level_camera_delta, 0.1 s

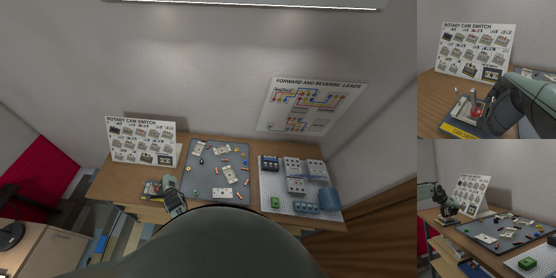R -264 904 360, -53 85 6, 12 0 99, 23, tips 19 27 149, 20 86 150, 8 54 76, -14 52 67. Base. Camera 953, 0 79 61, 100 0 0

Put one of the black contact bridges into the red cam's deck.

R500497499500500500486t501508499i501492499m500500500r500500500 B500500500
